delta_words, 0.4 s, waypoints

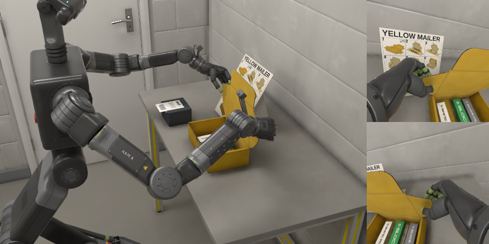R 245 808 1295, -8 67 74, 99 0 10, 25, tips 15 27 124, 21 66 125, 4 66 125, -12 66 122, -28 69 109. L 153 809 1620, 32 67 -67, -90 0 -44, 22, tips 15 -27 124, 21 -64 125, 4 -65 125, -13 -66 122, -28 -69 109. Base. Camera 1802, -1 51 86, 100 3 0

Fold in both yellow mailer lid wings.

R right 0 close 13t500505500i500492500m500492500r500492500l500492500 L right 0 close 12t500494500i500507500m500507500r500509500l500509500 B500500500
